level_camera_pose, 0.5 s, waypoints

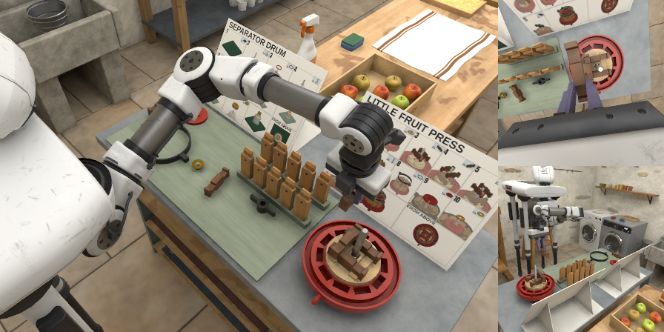R 224 639 482, 15 97 16, 70 1 -71, 19. Base. Camera 931, 1 75 66, 100 -2 0
R556660371515597516570501429019 B500500500

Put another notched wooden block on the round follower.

R568678354516597516570500428000
